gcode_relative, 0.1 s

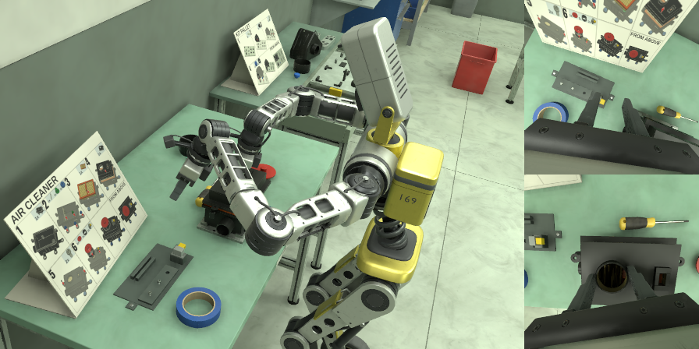R 412 136 153, 20 5 -98, 27 -96 0, 56. L 490 339 221, 40 9 -91, 21 -98 0, 39. Base. Camera -61 1363 1075, 25 -79 -56, -92 -38 11

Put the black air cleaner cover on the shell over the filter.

T1 G91 G1 X0.9 Y0.1 Z-3.6 A0.0 B0.0 C-0.2 S45.9
